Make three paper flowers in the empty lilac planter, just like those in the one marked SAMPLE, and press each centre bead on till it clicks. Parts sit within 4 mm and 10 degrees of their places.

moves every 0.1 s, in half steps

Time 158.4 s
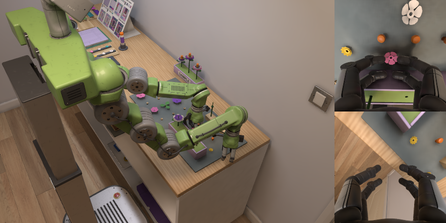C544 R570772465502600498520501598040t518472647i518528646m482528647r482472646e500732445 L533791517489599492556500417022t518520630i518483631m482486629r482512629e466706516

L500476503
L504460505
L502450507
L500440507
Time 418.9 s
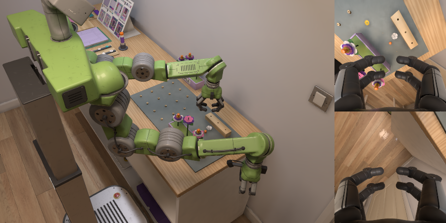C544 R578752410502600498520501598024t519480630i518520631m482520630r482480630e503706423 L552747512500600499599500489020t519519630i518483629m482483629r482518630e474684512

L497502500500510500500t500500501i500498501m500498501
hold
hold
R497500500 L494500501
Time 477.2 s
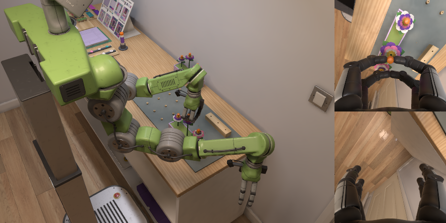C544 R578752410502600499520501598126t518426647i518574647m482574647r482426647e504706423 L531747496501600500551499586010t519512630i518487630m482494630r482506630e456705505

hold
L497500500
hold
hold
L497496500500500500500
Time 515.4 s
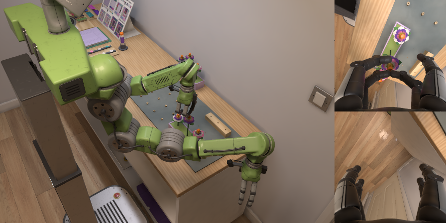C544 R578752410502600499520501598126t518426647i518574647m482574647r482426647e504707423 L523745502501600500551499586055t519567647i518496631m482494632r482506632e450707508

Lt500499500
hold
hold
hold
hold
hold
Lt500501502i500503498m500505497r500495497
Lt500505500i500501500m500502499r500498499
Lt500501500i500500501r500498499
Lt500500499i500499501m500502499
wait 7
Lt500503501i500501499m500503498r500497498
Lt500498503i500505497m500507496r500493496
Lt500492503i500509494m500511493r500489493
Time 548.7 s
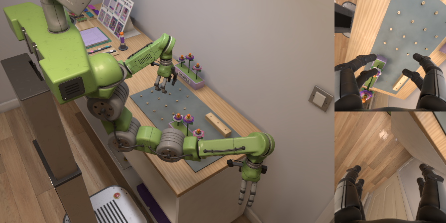C544 R578752410502600499520501598126t518426647i518574647m482574647r482426647e504707423 L499741548502600500551500586081t519559648i518463640m482463640r482537639e430703524

L446510577t500509499i500490508m500490508r500510508
L448510578t500497498i500482505m500482505r500518505
L448508578t500495498
L447508580i500489500m500489500r500511500
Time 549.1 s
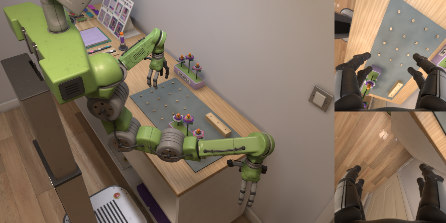C544 R578752410502600499520501598126t518426647i518574647m482574647r482426647e504707423 L488743564501600500551500586095t519557647i518447647m482447647r482553647e425704528

L448508578t500504500i500489500m500489500r500511500
L448508576t500499500i500498500m500498500r500502500
L451508571t500503500i500496500m500496500r500504500
L457508563t500501500i500499500m500499500r500501500
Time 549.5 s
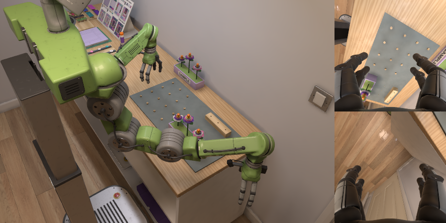C544 R578752410502600499520501598126t518426647i518574647m482574647r482426647e504707423 L478745579501600499551500586103t519559647i518441647m482441647r482559647e421705532

L466506550t500507500i500493500m500493500r500507500
L475502538t500508500i500489500m500489500r500511500
L485502521t500512500i500487500m500487500r500513500
hold
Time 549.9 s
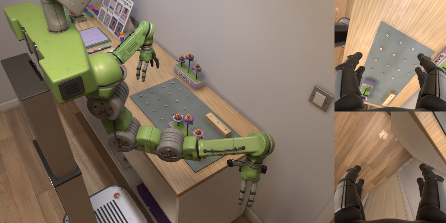C544 R578752411502600499520501598126t518426647i518574647m482574647r482426647e504707423 L474746586501600500551500586126t519571647i518427647m482427647r482573647e421705536

Lr500503500
hold
hold
L497498500
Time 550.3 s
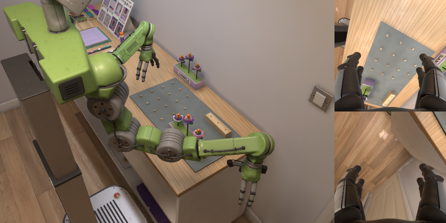C544 R578752410502600499520501598126t518426647i518574647m482574647r482426647e504707423 L474746586501600500551499586126t519574647i518426647m482426647r482574647e421705535

hold
hold
hold
hold
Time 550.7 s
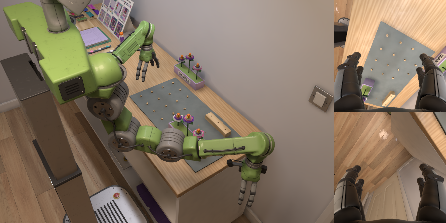C544 R578752410502600499520501598126t518426647i518574647m482574647r482426647e504707423 L474745586501600500551499586126t519574647i518426647m482426647r482574647e421705535

hold
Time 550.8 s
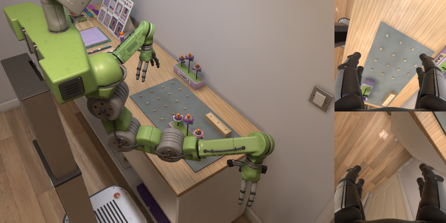C544 R578752410502600499520501598126t518426647i518574647m482574647r482426647e504707423 L474745586501600500551499586126t519574647i518426647m482426647r482574647e421705535

hold
hold
hold
hold
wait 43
done
